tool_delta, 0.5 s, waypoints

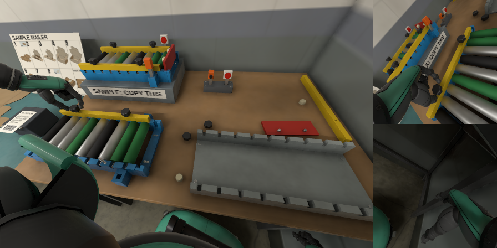R 326 646 -60, 0 100 0, 40 0 92, 96, tips 15 -12 123, 21 106 124, 4 106 125, -13 107 122, -28 104 102. L -424 303 348, 0 100 0, -70 0 -71, 11, tips 0 -29 124, 29 -66 125, 6 -45 69, -10 -41 62, -22 -41 55. Base. Head 24 42. Camera 1249, -5 77 63, 100 7 0

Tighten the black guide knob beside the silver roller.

R500500500t500500500i500500500m500500500r500500500 L500500500500500500489t517493499i486507498m500500499r500500500l500500499 E499500
